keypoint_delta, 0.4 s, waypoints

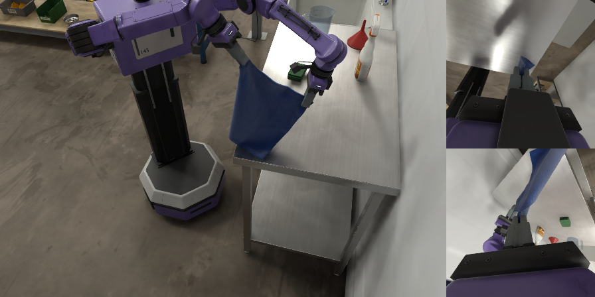R 24 657 901, 56 83 -7, -55 44 71, 3. L 239 840 895, -23 97 -3, -13 -6 -99, 6. Camera 1951, -4 77 64, 100 5 0

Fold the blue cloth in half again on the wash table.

R493541489531472502549463504 L523440496583503482580505470
